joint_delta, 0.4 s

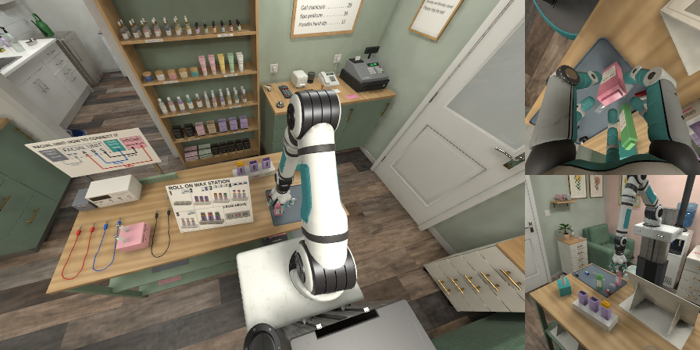R joints 6 41 127 2 11 3, 439 -38 129, 0 0 -100, 98 -18 0, 61, tips 0 -39 146, 37 -12 146, 23 31 146, -22 31 146, -37 -12 147. Torso joints 925. Base. Head -14 53. Camera 15 168 1003, 59 -15 -80, -25 -97 0

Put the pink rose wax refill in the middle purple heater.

R500520493503486496501t500501500i499500500m500500500r500500500l500500500 B500500500
